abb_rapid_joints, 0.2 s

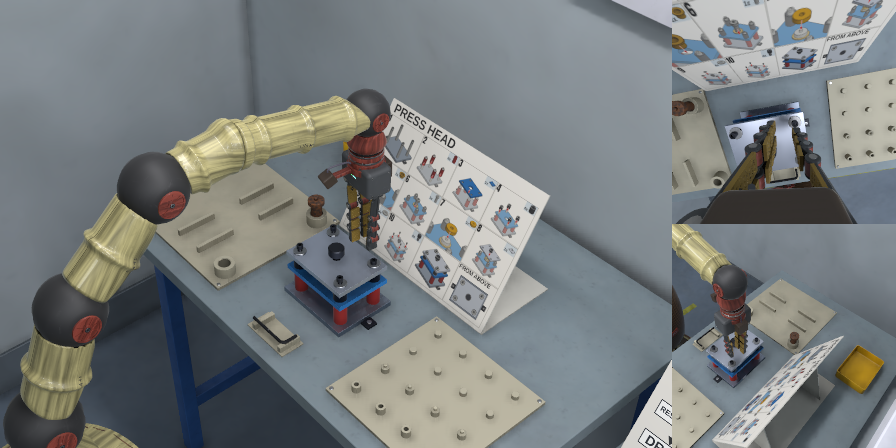R joints 14 22 15 64 0 79 6, 683 -163 162, 0 0 -100, -34 -94 0, 25. Torso joints 49. Base. Camera -514 -1050 1470, 59 47 -65, 62 -79 -1
MoveAbsJ [14.0,22.5,14.6,64.1,-0.1,78.6,5.9], vmax, fine, tool0;
g_MoveTo 25.5;
Set_torso [49.4];
Set_base [0.0,0.0,0.0];

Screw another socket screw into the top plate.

MoveAbsJ [12.8,22.5,14.4,63.9,-0.1,78.9,-17.6], vmax, fine, tool0;
Set_base [-0.2,-0.2,0.0];
